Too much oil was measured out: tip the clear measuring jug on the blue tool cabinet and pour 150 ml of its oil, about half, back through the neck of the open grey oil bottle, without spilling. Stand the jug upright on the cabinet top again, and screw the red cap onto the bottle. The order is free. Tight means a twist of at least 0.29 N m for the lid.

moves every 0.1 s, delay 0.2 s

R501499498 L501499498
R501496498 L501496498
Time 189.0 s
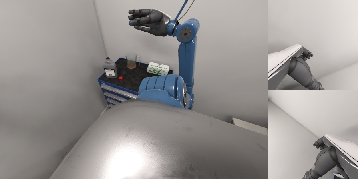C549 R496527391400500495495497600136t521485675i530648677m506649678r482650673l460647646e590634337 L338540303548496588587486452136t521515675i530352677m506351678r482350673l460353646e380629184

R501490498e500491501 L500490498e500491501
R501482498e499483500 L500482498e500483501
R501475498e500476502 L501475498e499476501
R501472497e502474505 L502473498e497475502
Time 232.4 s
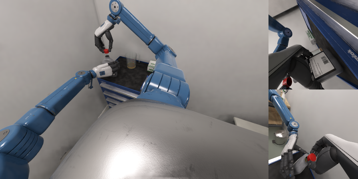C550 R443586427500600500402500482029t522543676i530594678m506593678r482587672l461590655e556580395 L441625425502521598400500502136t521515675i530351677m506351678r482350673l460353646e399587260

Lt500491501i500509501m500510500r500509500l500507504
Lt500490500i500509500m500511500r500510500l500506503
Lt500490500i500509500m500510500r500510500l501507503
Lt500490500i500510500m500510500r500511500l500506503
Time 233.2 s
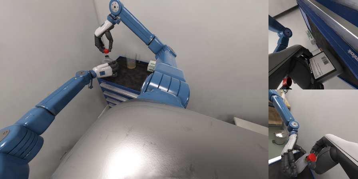C550 R443586427500600500402500482029t522543676i530594678m506593678r482587672l461590655e555580395 L441625425502521598400499502112t522503676i530369678m506369678r482369672l461369653e399587260

Lt501457498i499519501m500510499
Lt501457498i499522501m500513500l500501501
Ll500502501
hold
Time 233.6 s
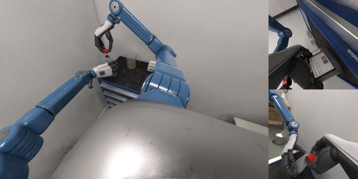C550 R443586427500600500402500482029t522542676i530594678m506592678r482587672l461590655e556580395 L441625425502521598400499502110t522498677i530367678m506367678r482367672l461368653e399586260

hold
R500500497
R500502497
R500504498
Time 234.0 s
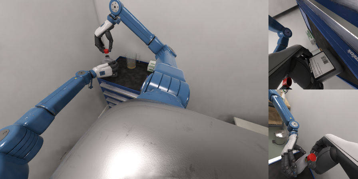C550 R443586426500600500402500482029t522542676i530594678m506592678r482587672l461590655e556581395 L441625425502521598400499502110t522498677i529368678m505367678r482367672l461370654e399586260

R500504498
R499504498
R500504497
R500504498
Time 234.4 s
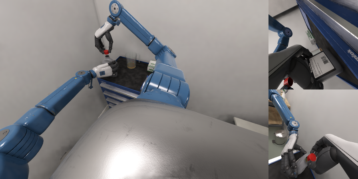C550 R442588426500600500402500482029t522542676i530594678m506592678r482587672l461590655e555582395 L441625425502521598400499502110t522498677i529368678m505367678r482367672l461370654e399586260

R501504498
R501504498t503531489i498478492
R501504498
R501505498
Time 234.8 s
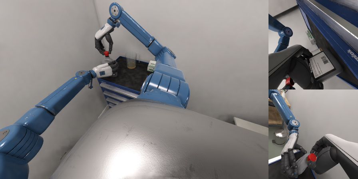C550 R442590426500600500402500482029t522542676i530593678m506592678r482587672l461590655e556584394 L441625425502521598400499502110t522498677i529368678m505367678r482367672l461370654e399586260

R501506498
R501507498
R501498499 L501499499500500500500
hold
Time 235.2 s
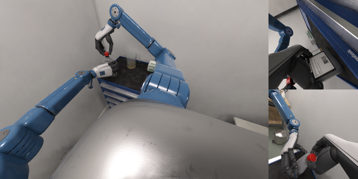C550 R442592426500600500402500482029t522541676i529593677m506591678r482587672l461590655e555585394 L441625425502521598400499502110t522498677i529367678m505367678r482367672l461370654e399587260

hold
L500498497
Rt502533489i499479494
hold
